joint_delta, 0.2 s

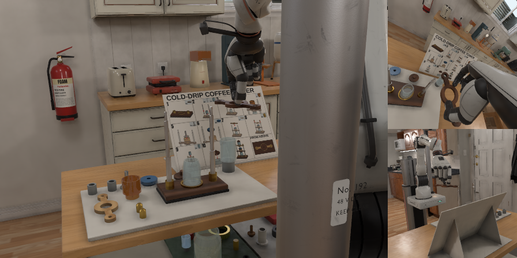R joints 13 4 98 -19 47 -3, 655 -132 287, 0 -1 -100, 95 -32 0, 31, tips 22 30 163, 23 103 165, 9 64 90, -15 61 79, -31 60 72. Torso joints 479. Camera -254 313 466, 92 -31 -25, -33 -94 -4

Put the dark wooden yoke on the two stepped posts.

R517506472604524324485t500516496i502484495m500500500r500500499l501499500
